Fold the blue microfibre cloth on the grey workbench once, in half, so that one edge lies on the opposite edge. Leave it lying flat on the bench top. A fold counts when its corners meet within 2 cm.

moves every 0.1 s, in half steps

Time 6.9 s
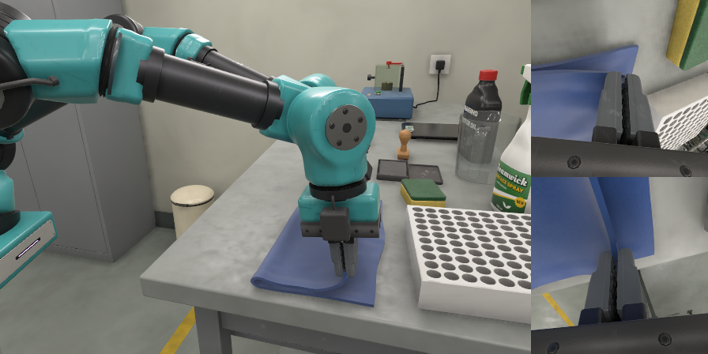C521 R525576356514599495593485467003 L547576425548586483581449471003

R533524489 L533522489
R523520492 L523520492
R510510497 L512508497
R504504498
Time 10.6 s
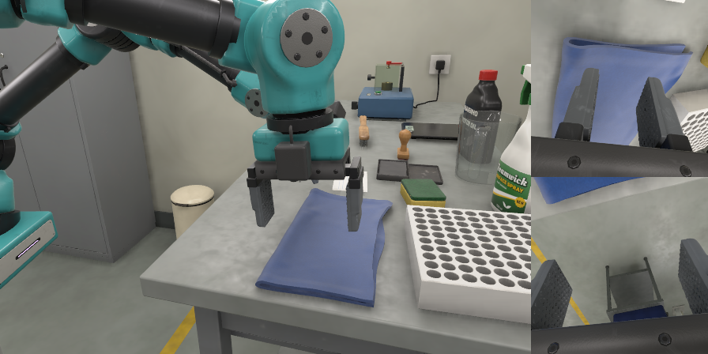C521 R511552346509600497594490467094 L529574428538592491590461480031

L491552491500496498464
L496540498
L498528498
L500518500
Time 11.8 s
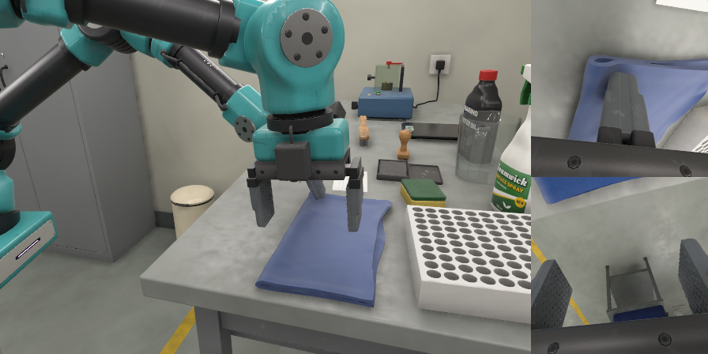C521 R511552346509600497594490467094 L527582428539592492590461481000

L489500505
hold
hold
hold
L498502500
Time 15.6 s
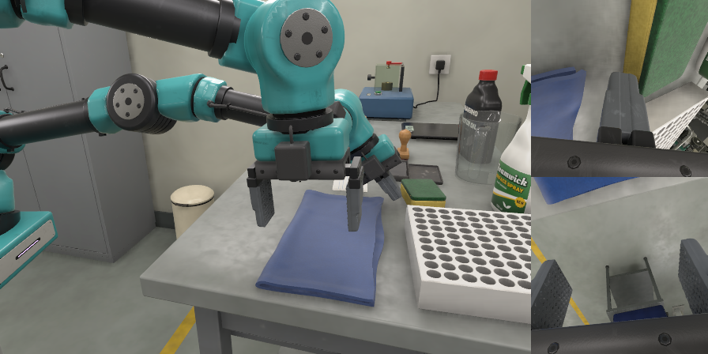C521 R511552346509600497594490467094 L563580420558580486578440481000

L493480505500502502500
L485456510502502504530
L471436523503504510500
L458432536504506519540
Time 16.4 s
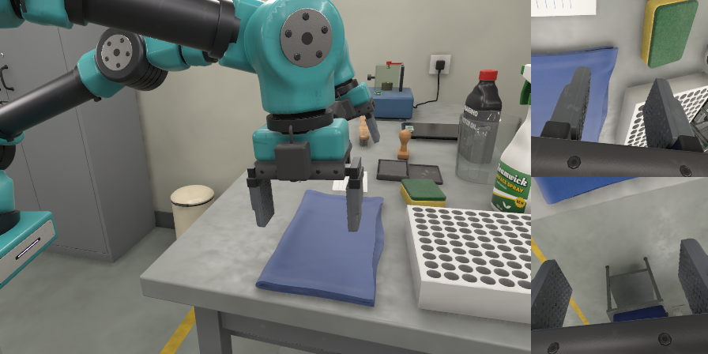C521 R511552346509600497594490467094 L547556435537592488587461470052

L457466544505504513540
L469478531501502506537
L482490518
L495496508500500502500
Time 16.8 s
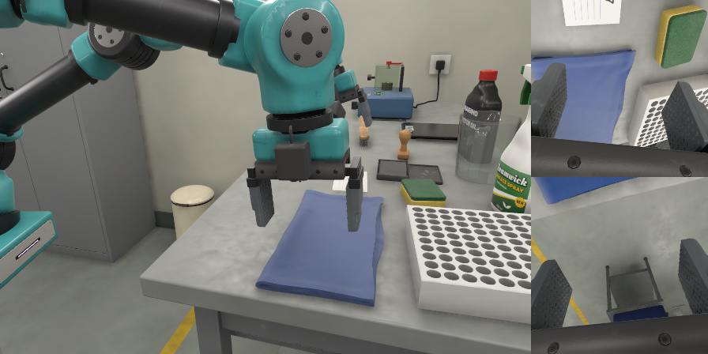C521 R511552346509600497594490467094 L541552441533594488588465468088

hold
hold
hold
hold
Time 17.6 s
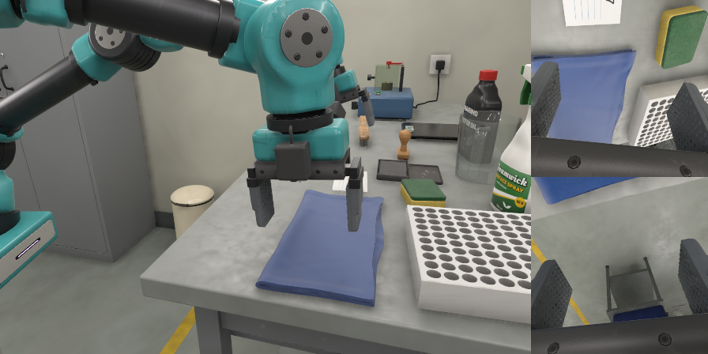C521 R511552346509600497594490467094 L542552441532594488588466468094

done
